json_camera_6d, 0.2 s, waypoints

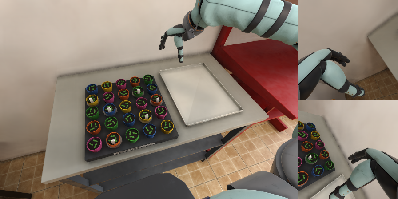R 78 -166 501, -3 61 79, -63 -62 46, 81, tips 13 -10 103, 18 89 104, 3 89 105. L -461 21 342, -2 61 79, 54 67 -51, 68, tips 13 1 105, 18 -80 106, 3 -80 106. Base. Head -18 48. Camera 557, 2 -61 -79
{"right": {"position": [0.078, -0.166, 0.501], "rotation": [-0.776, 0.485, -0.404, -0.631, -0.623, 0.463], "gripper": 0.081, "thumb": [0.013, -0.010, 0.103], "index": [0.018, 0.089, 0.104], "middle": [0.003, 0.089, 0.105]}, "left": {"position": [-0.461, 0.021, 0.342], "rotation": [0.840, -0.417, 0.347, 0.542, 0.671, -0.506], "gripper": 0.068, "thumb": [0.013, 0.001, 0.105], "index": [0.018, -0.080, 0.106], "middle": [0.003, -0.080, 0.106]}, "base": [0.000, 0.000, 0.000], "head": [-0.312, 0.837]}

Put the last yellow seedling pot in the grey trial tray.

{"right": {"position": [0.100, -0.166, 0.496], "rotation": [-0.792, 0.470, -0.389, -0.610, -0.634, 0.476], "gripper": 0.081, "thumb": [0.013, -0.010, 0.104], "index": [0.018, 0.089, 0.105], "middle": [0.003, 0.090, 0.105]}, "left": {"position": [-0.461, 0.021, 0.342], "rotation": [0.840, -0.416, 0.348, 0.542, 0.671, -0.505], "gripper": 0.069, "thumb": [0.013, 0.001, 0.105], "index": [0.018, -0.080, 0.106], "middle": [0.003, -0.080, 0.106]}, "base": [0.000, 0.000, 0.000], "head": [-0.311, 0.837]}
